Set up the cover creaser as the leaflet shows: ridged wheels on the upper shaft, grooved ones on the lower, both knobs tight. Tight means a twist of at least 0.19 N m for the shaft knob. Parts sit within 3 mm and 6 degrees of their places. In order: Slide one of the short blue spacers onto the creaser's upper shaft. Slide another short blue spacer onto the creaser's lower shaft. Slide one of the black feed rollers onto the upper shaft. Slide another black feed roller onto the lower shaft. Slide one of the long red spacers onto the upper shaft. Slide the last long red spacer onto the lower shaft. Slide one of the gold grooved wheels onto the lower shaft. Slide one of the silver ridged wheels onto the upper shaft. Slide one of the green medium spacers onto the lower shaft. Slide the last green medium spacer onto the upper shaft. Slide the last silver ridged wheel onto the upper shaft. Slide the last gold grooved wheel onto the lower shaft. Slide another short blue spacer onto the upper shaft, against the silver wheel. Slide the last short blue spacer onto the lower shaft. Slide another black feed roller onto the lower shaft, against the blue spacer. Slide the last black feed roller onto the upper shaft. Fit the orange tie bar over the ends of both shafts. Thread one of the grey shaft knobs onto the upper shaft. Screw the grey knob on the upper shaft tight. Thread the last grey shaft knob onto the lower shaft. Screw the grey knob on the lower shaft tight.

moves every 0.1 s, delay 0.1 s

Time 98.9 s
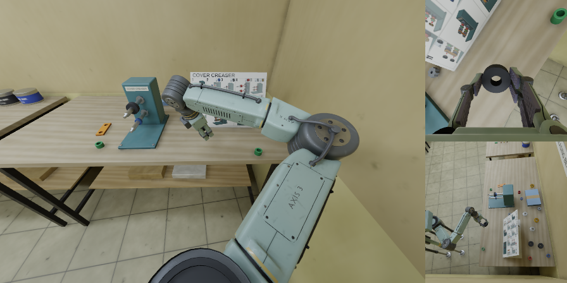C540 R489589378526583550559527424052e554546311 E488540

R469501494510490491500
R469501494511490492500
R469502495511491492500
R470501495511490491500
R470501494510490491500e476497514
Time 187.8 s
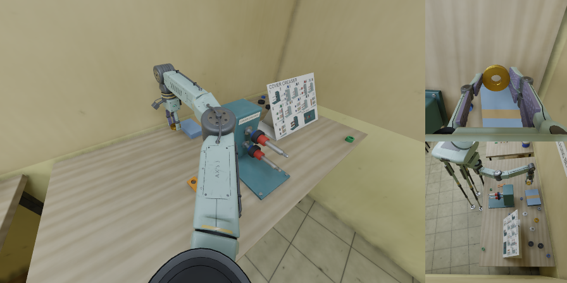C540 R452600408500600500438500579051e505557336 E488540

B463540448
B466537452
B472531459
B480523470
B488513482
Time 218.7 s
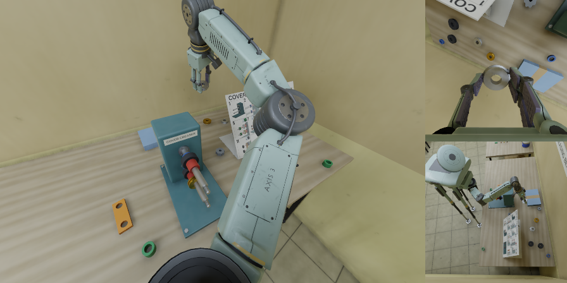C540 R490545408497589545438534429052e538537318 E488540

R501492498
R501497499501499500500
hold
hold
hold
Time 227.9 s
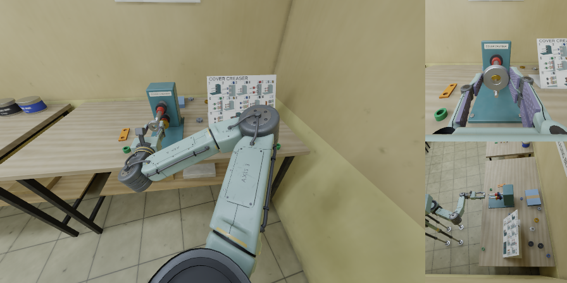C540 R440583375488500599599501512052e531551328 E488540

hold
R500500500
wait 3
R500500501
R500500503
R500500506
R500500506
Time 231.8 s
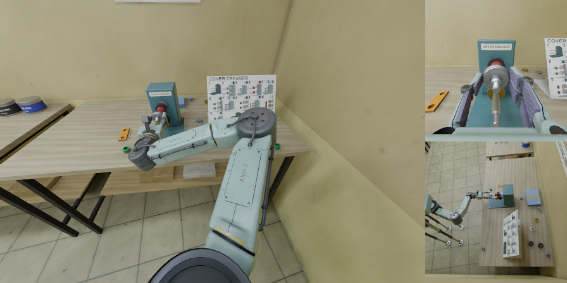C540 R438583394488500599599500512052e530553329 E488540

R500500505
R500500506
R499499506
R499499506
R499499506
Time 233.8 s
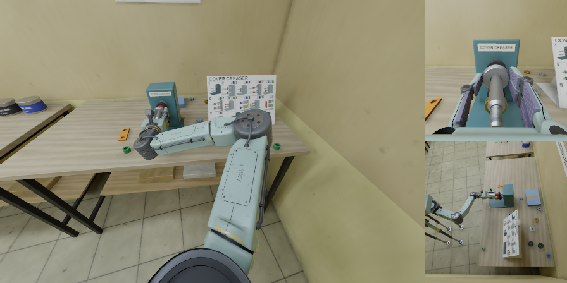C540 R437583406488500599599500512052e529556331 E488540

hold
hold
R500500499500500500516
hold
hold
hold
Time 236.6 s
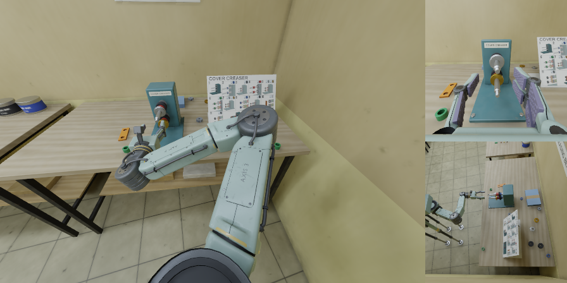C540 R438582375491505599600502509068e527553330 E488540

R476502494486506505500
R476502494486506505500
R476503494485506505500
R477503494485506504500e470505507
R478505496485506504500e471498504
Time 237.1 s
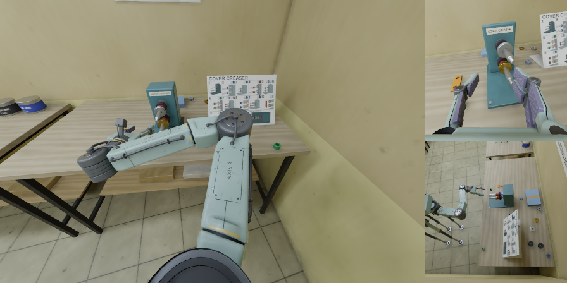C540 R426584372500530595599511496068e512558336 E488540

R479505497486506505500e473491501
R481506499486506505500e478489499
R482507500486506505500e480489498
R485508502485506504500
R487508504485506504500e486497500
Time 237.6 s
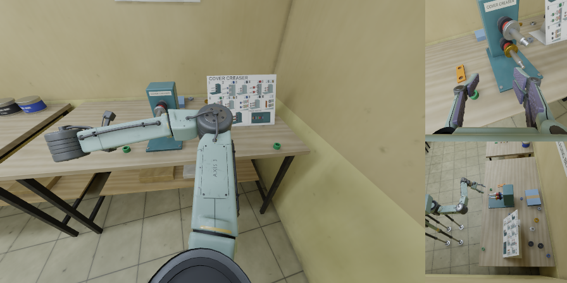C540 R415587371508556583597516480068e500554336 E488540

R487510505485506505500e487495499
R487509505486506505500
R486510505486506505500
R487509505486506505500
R488509505486506505500
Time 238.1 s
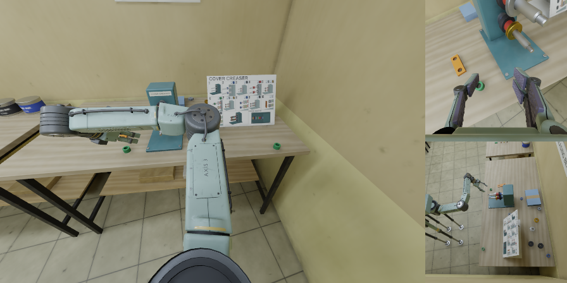C540 R409592373511574566593517466068e492556336 E488540

R489509505486506505500e486508500
R488510505486505505500e487501499
R488509505486505505500e487497498
R487507505486506505500
R487508505486506505500
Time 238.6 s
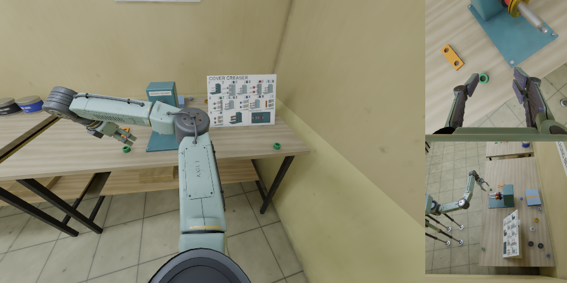C540 R403596376509589544587514452068e484557336 E488540

R487509505486506505500
R488511506486506505493
R489514508486506505500
R489517510486506504487
R488519511486506504500
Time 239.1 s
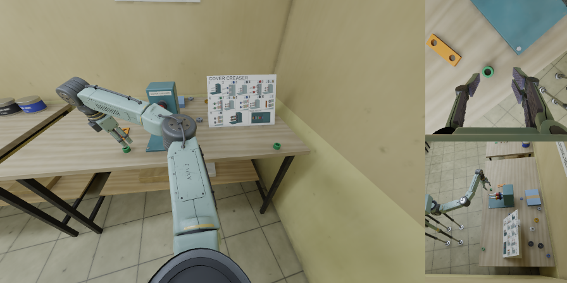C540 R396603380505599516579506439056e473563335 E488540

R488519510487506505495
R492515509490505504500
R495510506494503503500
hold
hold
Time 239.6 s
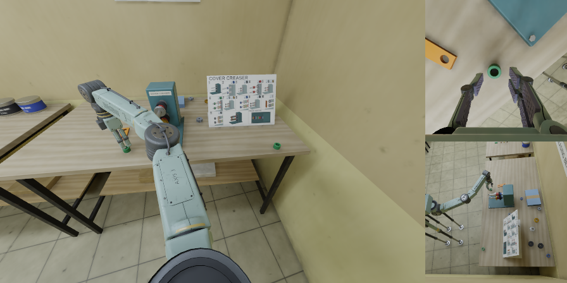C540 R392610384500600500574500433051e464567332 E488540

R500499501500500500500
hold
R500500500
hold
hold
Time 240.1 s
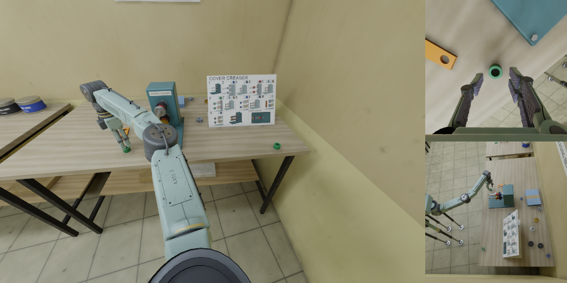C540 R392609384500600500574500433051e464567332 E488540

hold
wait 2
R500505501
R499510501
R500518501
R500521500501501500500e506508504
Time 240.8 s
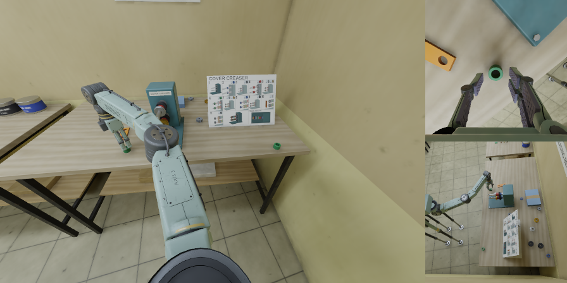C540 R392613384500600500574500433051e464569332 E488540

R500518500
R499511500
R499505499
hold
R500500500
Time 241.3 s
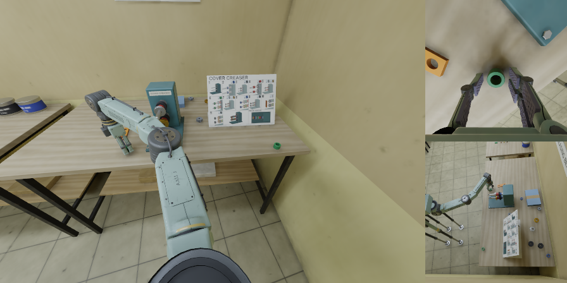C540 R392618384500600501574500433052e465571333 E488540

hold
R500500500500500500470
hold
hold
hold
hold
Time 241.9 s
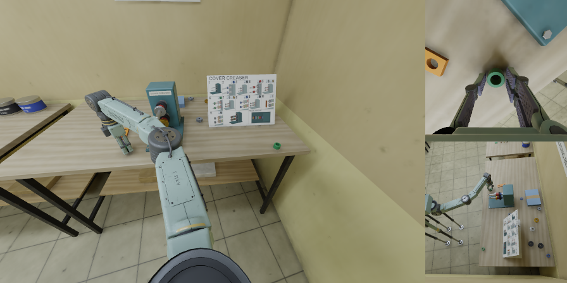C540 R392618384500600501574500433033e465571333 E488540

hold
hold
hold
hold
hold
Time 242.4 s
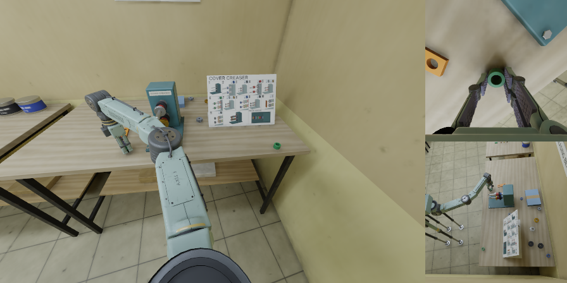C540 R392618384500600501574500433032e465571333 E488540

R500491499
R500481498
R502472496502499499500
R505471494504498498500
R510478492509496497500
R513487490512494496500
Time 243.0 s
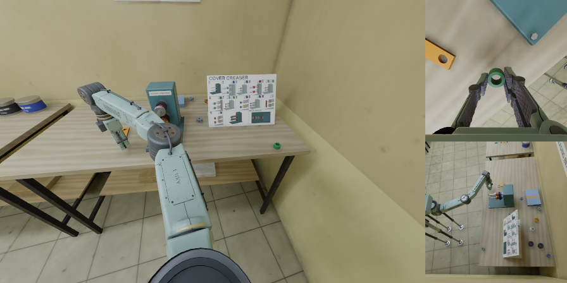C540 R393608382501600505575502434032e469566334 E488540

R515493489514494495500e530491507
R514494489513494495500
R514494490513494495500
R514495491514494495500
R513495491514494495500
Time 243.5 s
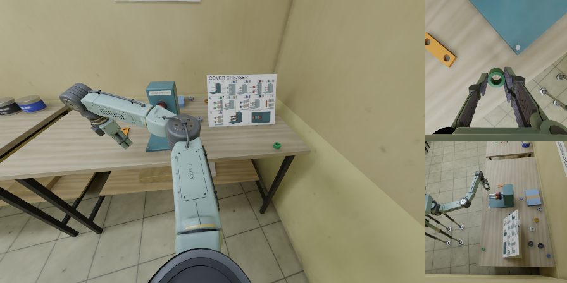C540 R400603377507595530583511445032e483561336 E488540

R512496492514494495500
R512497494514494495500
R512498495514494495500e515488499
R511498495514494495500
R511498496514494495500
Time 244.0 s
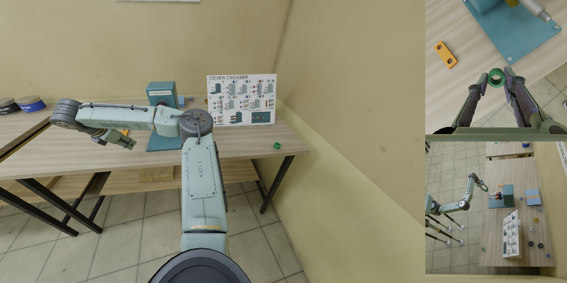C540 R407602373510583555589517458032e491556336 E488540

R511499496514493495500
R511499497514494495500
R511499496514494495500
R512499496514494495500
R513499496514494495500
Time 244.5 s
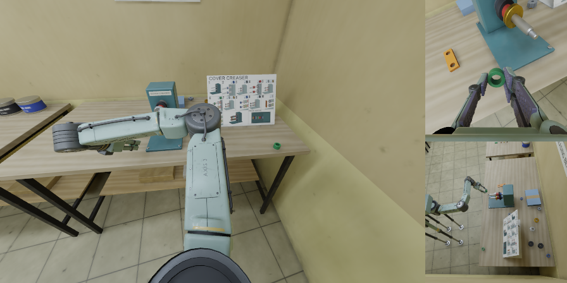C540 R413602371509565575595518473032e497552335 E488540

R512499497514494496500
R512499496514494496500
R512499496515494495500e506488496
R513498497515494495500
R514498499514494495500
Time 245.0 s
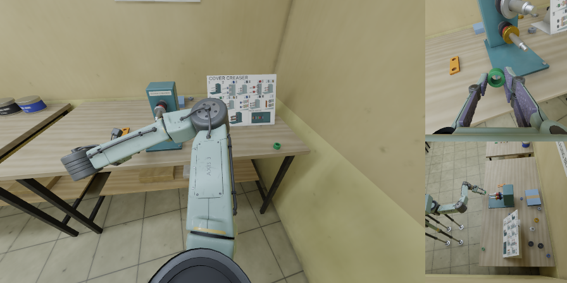C540 R419601369504543590598515489032e501547334 E488540

R518500501514494495500
R521501503515494495500e515500499
R524500506515494496500e521506501
R526500509515494496500e525506500
R529500510514494495500e530508499
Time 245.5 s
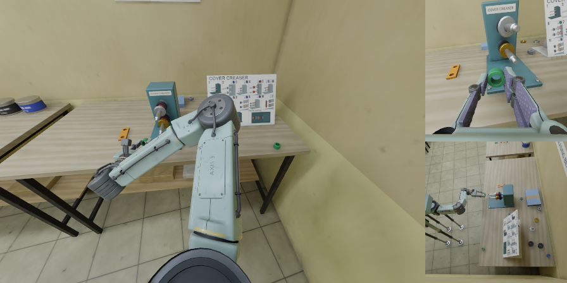C540 R431601371495516599600507504032e510548333 E488540

R528501508513494495500e533514498
R522501506511496497500e528515499
R514501504507497498500e518511499
R506500502504499499500
hold
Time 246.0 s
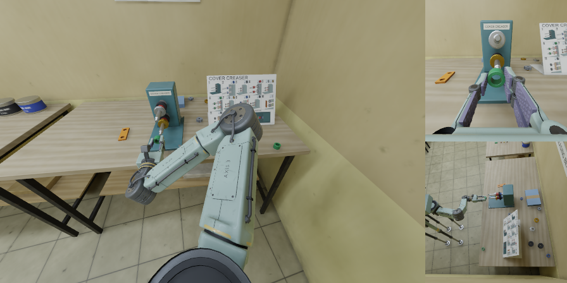C540 R440601374488501599599501512032e522553332 E488540

R500500500
hold
hold
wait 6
R500500501
R500500504500499500500
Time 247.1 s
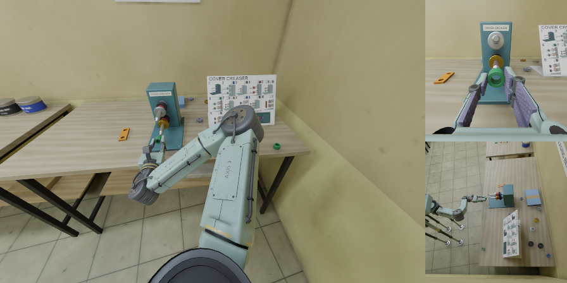C540 R440602374489500599599501511032e521553332 E488540

R499500506
R499500506e504503499
R499500506
R500500506e505506500
R500500506
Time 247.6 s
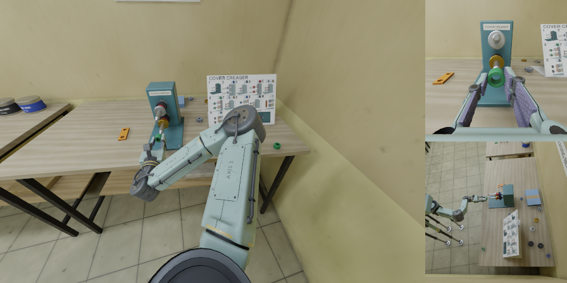C540 R440601378488500599599501512032e523554332 E488540

R500501505e505507501
R499501505
R499500506e504507500
R499500506
R499500506
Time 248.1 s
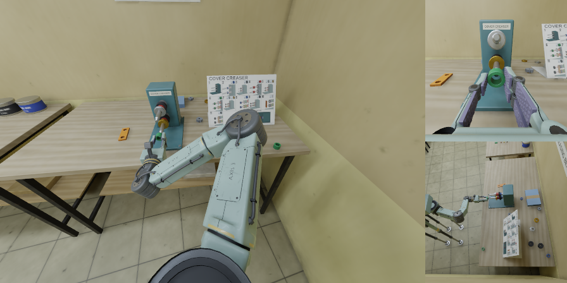C540 R440601380488500599599501512032e525557332 E488540

R499500505
R499500505
R499500506
R500500506
R500500506
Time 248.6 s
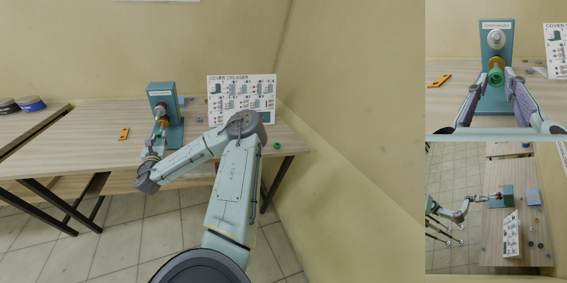C540 R439601383488500599599501512032e525557332 E488540

R500500506
R499500506
R500500505
R500500505
R500500505
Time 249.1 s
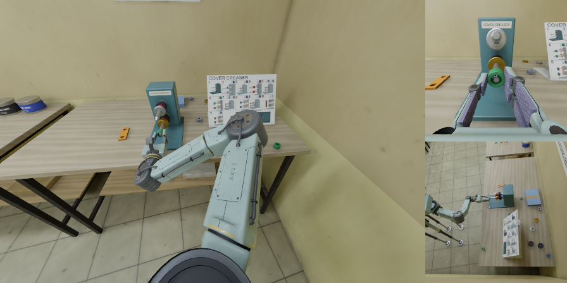C540 R439601386488500599599501512032e525557332 E488540

R499500506
R499500506
R499500506
R499500506
R499500506
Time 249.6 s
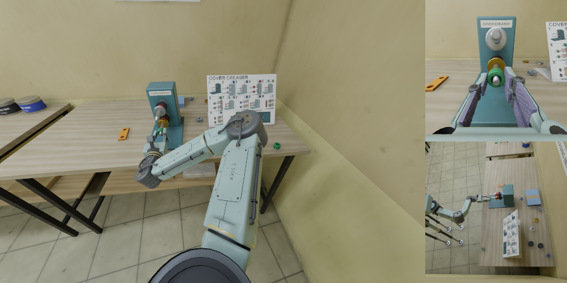C540 R439601390488500599599501512032e525557332 E488540

R499500506
R499499506
R499499506
R499499506
R499500506
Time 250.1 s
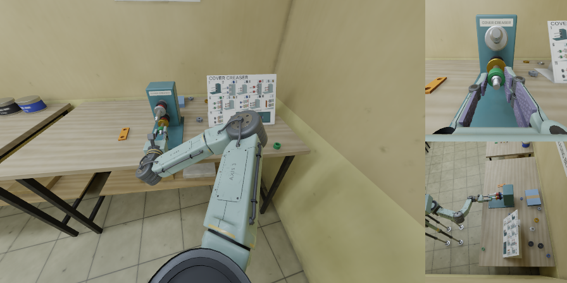C540 R438601392488500599599501512032e525557332 E488540

R499500506
R500500506
R500500506
R500500506
R499500506
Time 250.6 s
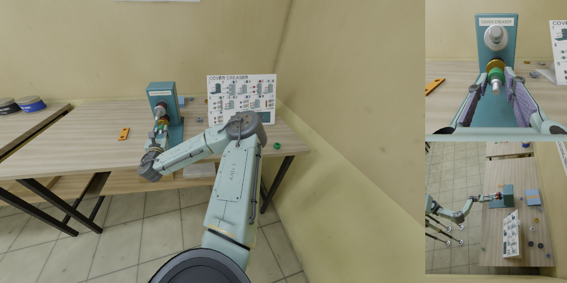C540 R438601396488500599599501512032e525558332 E488540

R499500507
R499500507
R499500506
R499500505
R499500506
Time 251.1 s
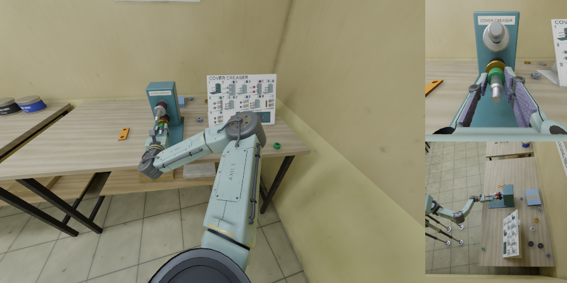C540 R437601399488500599599501512032e524558333 E488540

R499500506
R500501505
R500501505
R500500506
R499499506
